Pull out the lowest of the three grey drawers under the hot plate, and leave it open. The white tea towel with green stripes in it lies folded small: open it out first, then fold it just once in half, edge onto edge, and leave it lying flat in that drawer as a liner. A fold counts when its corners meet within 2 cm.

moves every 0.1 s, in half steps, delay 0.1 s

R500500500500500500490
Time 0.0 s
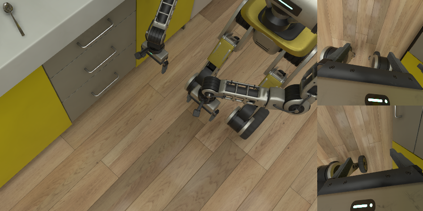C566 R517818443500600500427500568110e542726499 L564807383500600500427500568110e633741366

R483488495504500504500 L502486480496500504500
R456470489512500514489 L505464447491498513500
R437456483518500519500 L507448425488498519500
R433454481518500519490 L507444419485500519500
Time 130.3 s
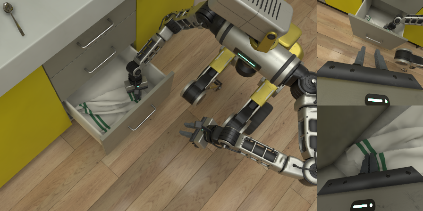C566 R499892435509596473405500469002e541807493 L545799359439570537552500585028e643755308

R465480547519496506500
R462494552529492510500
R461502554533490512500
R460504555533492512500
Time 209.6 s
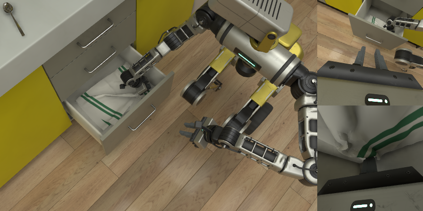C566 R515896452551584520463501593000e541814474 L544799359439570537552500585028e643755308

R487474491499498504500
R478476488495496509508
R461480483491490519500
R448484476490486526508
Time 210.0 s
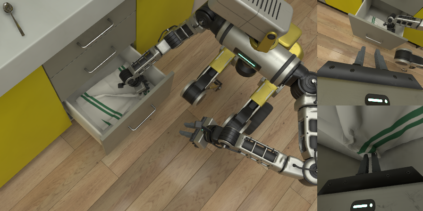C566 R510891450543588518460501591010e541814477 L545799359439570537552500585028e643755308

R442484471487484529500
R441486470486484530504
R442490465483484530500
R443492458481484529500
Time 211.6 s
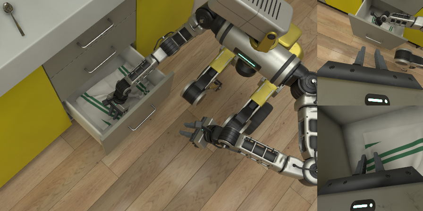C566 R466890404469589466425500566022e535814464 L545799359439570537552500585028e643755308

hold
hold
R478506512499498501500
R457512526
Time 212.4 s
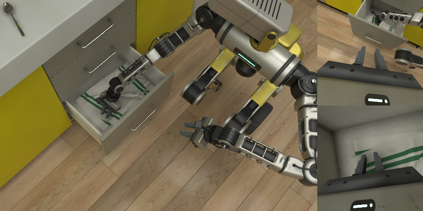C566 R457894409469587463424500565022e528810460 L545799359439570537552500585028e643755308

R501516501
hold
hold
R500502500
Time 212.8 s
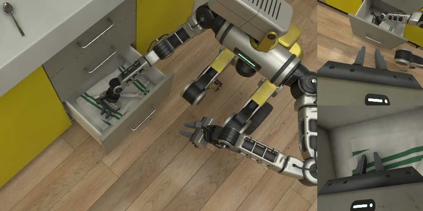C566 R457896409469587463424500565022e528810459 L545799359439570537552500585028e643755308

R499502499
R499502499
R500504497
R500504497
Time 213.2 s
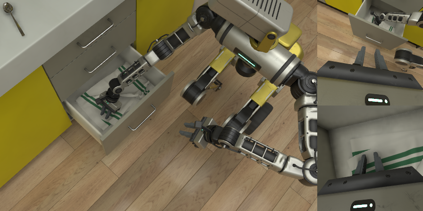C566 R457897409469587463424500565022e527810458 L545799359439570537552500585028e643755308

R500504497
R499506499
hold
R501506501500500500492
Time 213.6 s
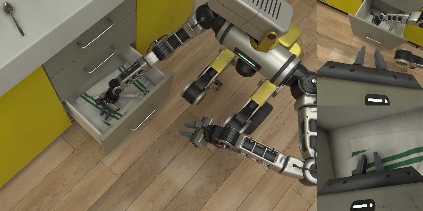C566 R456897409468587463424500565022e527809456 L545799359439570537552500585028e643755308

hold
R504506501
hold
R504506501501500499494
hold
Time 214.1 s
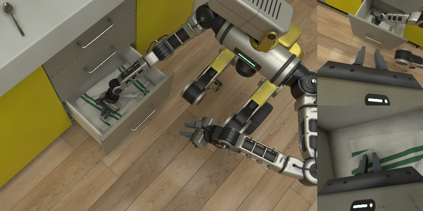C566 R456897408468587463424500565007e527809457 L545799359439570537552500585028e643755308

R503506503501498499495
hold
hold
hold
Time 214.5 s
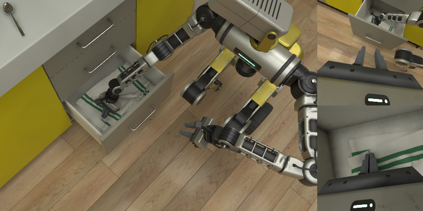C566 R456897408469587463423500564002e527809456 L545799359439570537552500585028e643755308

R503496500500502500500
R503490500499504501500
R496488496496510504500
R487488491493514507500
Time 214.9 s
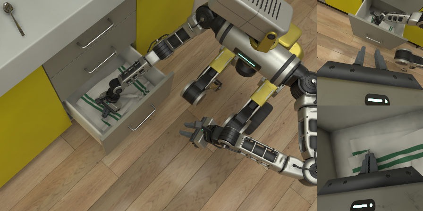C566 R456896408467587463425500566002e528810458 L545799359439570537552500585028e643755308

R484492485490516507500
R481496485490516507500
R487498491495510506500
hold
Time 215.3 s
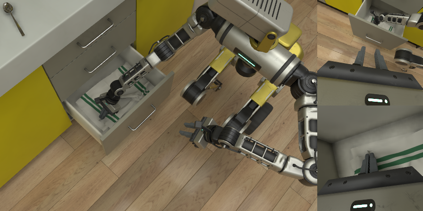C566 R453894406458582462433500574002e529811456 L545799359439570537552500585028e643755308

hold
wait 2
R490496496497508503500
R481494491496514507500
R478494488495516509500
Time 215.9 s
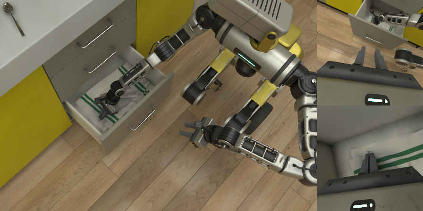C566 R451894405455581462436500577002e529811455 L545799359439570537552500585028e643755308

R480498492495516509500
R481504494495514509500
R484506494496512507500
R490504496497508503500
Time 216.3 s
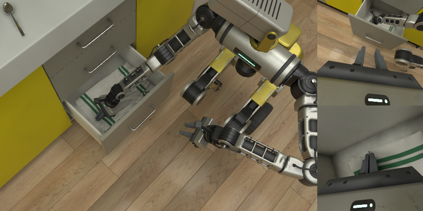C566 R447894403446576464444499583002e529810449 L545799359439570537552500585028e643755308

hold
R500500500
hold
hold
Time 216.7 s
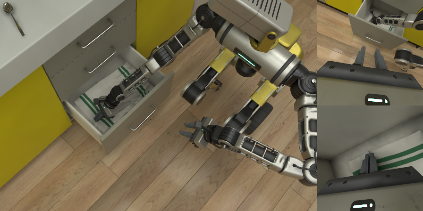C566 R446894403445576465446500584002e528809448 L545799359439570537552500585028e643755308

R503506500499500501500
R503512500499498501500
hold
R499502501500500500510
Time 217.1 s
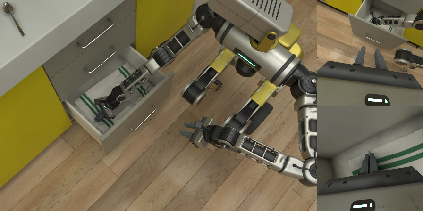C566 R447896403445575464446500584002e528809448 L545799359439570537552500585028e643755308

hold
hold
hold
R500500500500500500513
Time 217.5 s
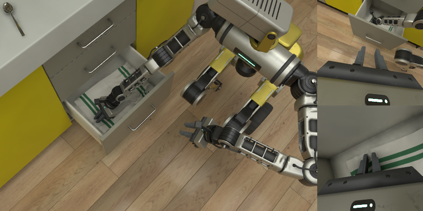C566 R447896403445575464446500584012e527809447 L545799359439570537552500585028e643755308

hold
R501498501500500500503
R506488503503498497500
R512478505504496496500
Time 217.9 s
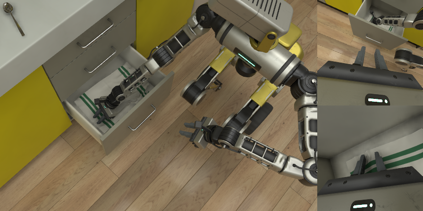C566 R447895403445576464446500584028e527809448 L545799359439570537552500585028e643755308

R515468511504496493500
R522468518507494490500
R532476530512490484500
R545486542518488478497
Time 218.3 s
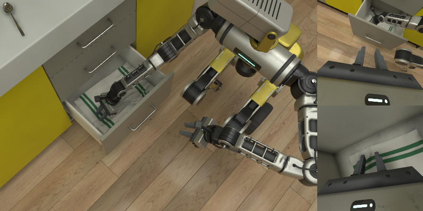C566 R451889406452581466442500582028e533813456 L545799359439570537553500585028e643755308

R551492550522486477500
R553494552523486475500
R554496553522486474500
R554496553522484474500
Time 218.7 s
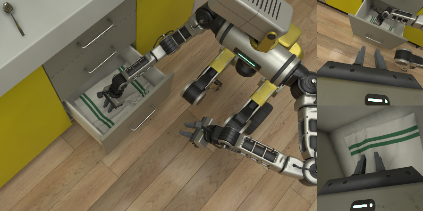C566 R462887416469592476434498575025e535813467 L545799359439570537552500585028e643755308

R553498555522484474500
R552498553522486474500
R553500557523488475500
R552502559526488478500
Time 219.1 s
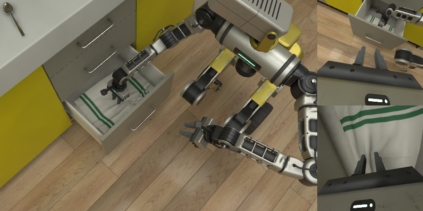C566 R475886430491599491426500567025e535811476 L545799359439570537552500585028e643755308

R552504559526488478500
R550504558526488478497
R550504558529490478497
R547504558529490478500
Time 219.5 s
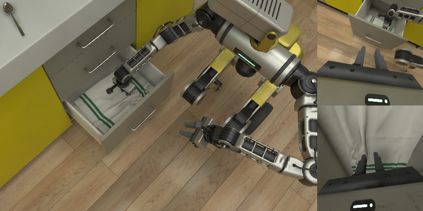C566 R486887442507599511420499560022e535810480 L545799359439570537552500585028e643755308

R549506562528492479500
R551510569528492479500
R551512572530494479500
R546510565529496481500
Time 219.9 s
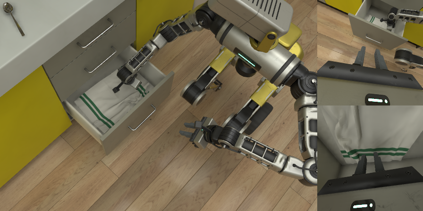C566 R496889457521592532417499556022e535809482 L545799359439570537552500585028e643755308

R528506540517498488500
hold
hold
hold
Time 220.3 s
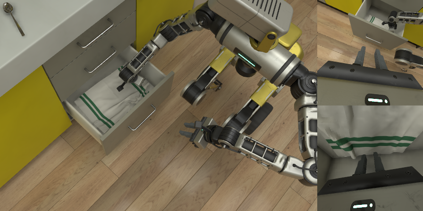C566 R500889462525589539416500555022e535809483 L545799359439570537552500585028e643755308

hold
hold
R500500497
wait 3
R500516492501504499500
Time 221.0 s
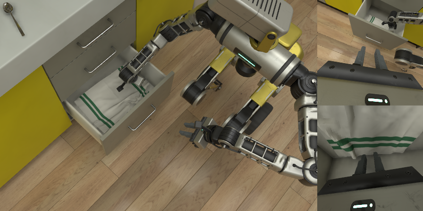C566 R500889461525589539416500555022e535809483 L545799359439570537552500585028e643755308

R497532486501506499500
R497534489501504499500
R498526496
R500516500
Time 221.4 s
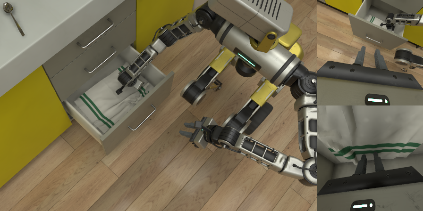C566 R500896459527588539418500557022e534811476 L545799359439570537552500585028e643755308

hold
hold
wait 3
R500500503
hold
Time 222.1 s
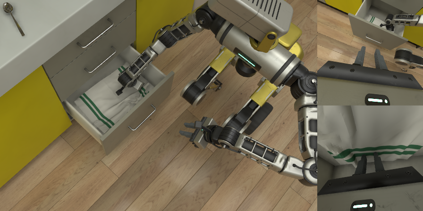C566 R500897459527588539418500557022e534811475 L545799359439570537552500585028e643755308

hold
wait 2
R501504501
R501506501
R501506501
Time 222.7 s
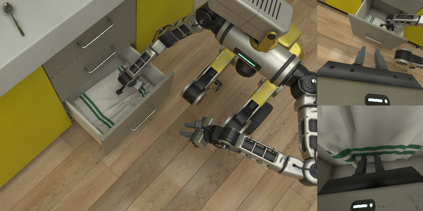C566 R500897460527588539418500557022e534811475 L545799359439570537552500585028e643755308

R503506503
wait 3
R501504501500500500493
hold
hold
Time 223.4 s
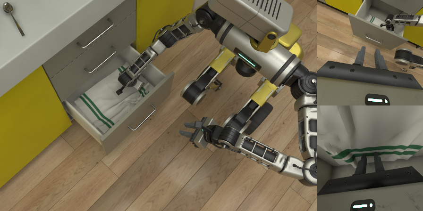C566 R500897460527588539418500557020e534811475 L545799359439570537552500585028e643755308

R501506501
R501506501500500500493
hold
hold
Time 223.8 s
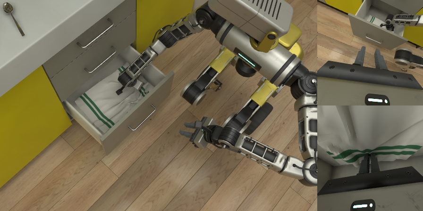C566 R500897460527588539418500557007e534811475 L545799359439570537552500585028e643755308

hold
R503504500500500500495
hold
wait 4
R499496501
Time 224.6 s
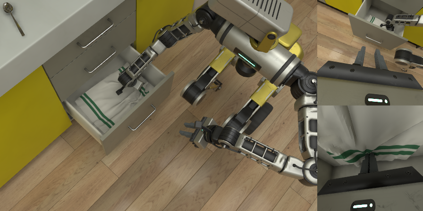C566 R500897460527588539418500557002e534811475 L545799359439570537552500585028e643755308

R496490502497500500500
R492486503
R490486505
R486488509500502500500
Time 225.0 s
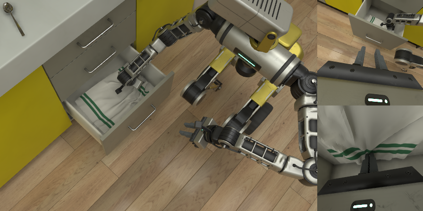C566 R498894460527588538418500557002e533810477 L545799359439570537552500585028e643755308

R485492510
R483496509
R486502509
R488508508
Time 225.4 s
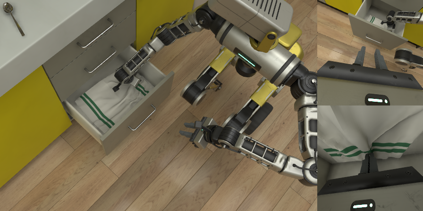C566 R495893462527588538419501558002e532809478 L545799359439570537552500585028e643755308

R492512506
R496510502
hold
R500500500
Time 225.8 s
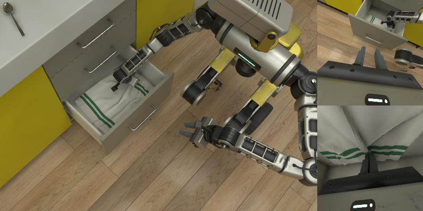C566 R494895463527588538418500558002e531809476 L545799359439570537552500585028e643755308

hold
hold
R504500496
R511500491503500500500
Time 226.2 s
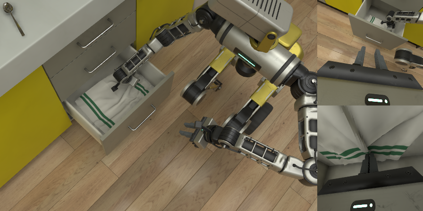C566 R494895463527588538418500558002e531809476 L545799359439570537552500585028e643755308

R515502490
R514502491501498499500
R514500491
R514500491501500499500
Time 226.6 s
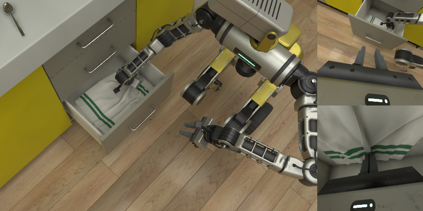C566 R497895461527588539418500557002e532810475 L545799359439570537552500585028e643755308

R514500491
R514500491
hold
hold
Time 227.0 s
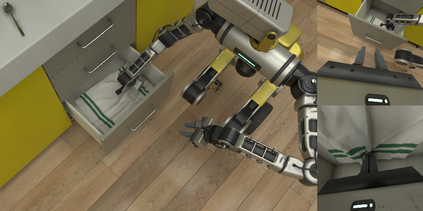C566 R500895459528587540418500557002e533810476 L545799359439570537552500585028e643755308

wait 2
R493494505
R485490508499500501500
R482488511
R481492512499500501500
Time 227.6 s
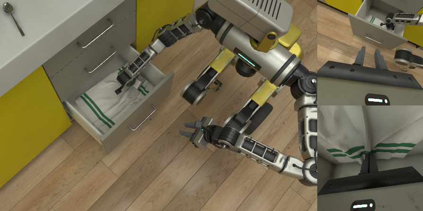C566 R498894460527588539418500557002e533810476 L545799359439570537552500585028e643755308

R481498512
R483504509
R485508508
R489510506
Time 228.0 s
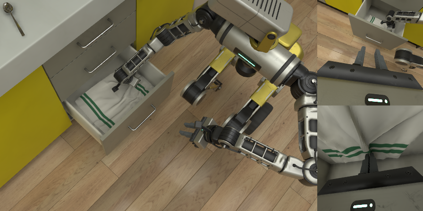C566 R494894462527588539418500557002e531809476 L545799359439570537552500585028e643755308

R493508505
R496506502500500500510
R497504500500500500507
R499500501500500500506
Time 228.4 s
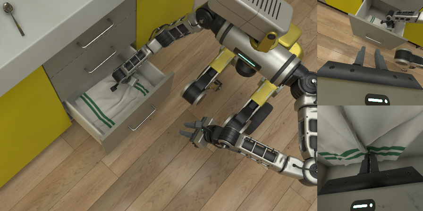C566 R493895463527588539418500557012e530809474 L545799359439570537552500585028e643755308

R497498503
R497498503499500501515
R500492500
R503484497
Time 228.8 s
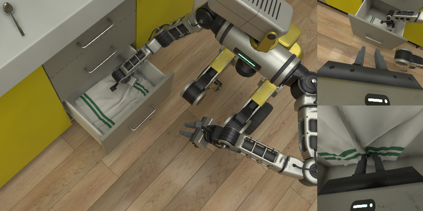C566 R492895464527588538418500557022e530809475 L545799359439570537552500585028e643755308

R505476494
R508474491501504499500
R518482487503516497500
R528490482503528497500
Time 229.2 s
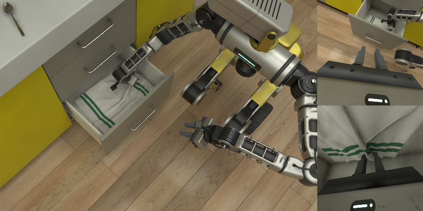C566 R493891463527588538419500558022e531808478 L545799359439570537552500585028e643755308

R535496480501534496500
R535498480503538497500
R535502480504538496500
R533502482504538496500
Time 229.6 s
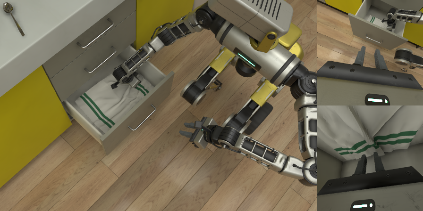C566 R501889458539587531437500578022e534810477 L545799359439570537552500585028e643755308

R529504486501538496500
R529504489501538496500
R527506492503538494500
R524506492501538496500
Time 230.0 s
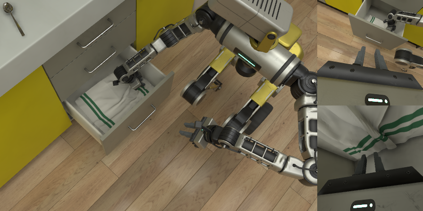C566 R506890456548585522459500591022e536812476 L545799359439570537552500585028e643755308

R524506495501538496500
R523506496501534496500
R515504495500522497500
R504502498
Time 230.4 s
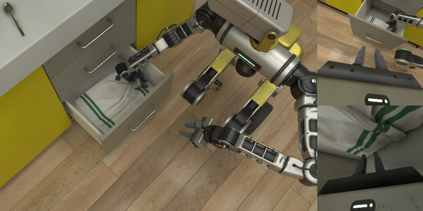C566 R512891454555583507487500599022e540813477 L545799359439570537552500585028e643755308

hold
hold
R497510506
R495518509501498499500
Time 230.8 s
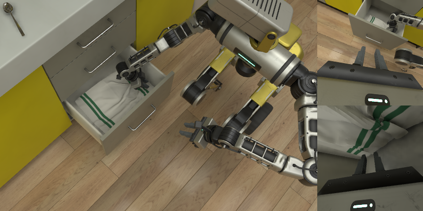C566 R512891454555583506488500599022e540813477 L545799359439570537552500585028e643755308

R497522506
R499520501
R500514500
hold
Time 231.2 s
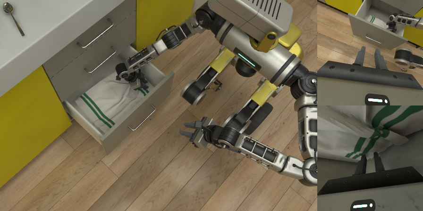C566 R511896455556583507488500599022e538813474 L545799359439570537552500585028e643755308

hold
hold
R503500500
R503504500
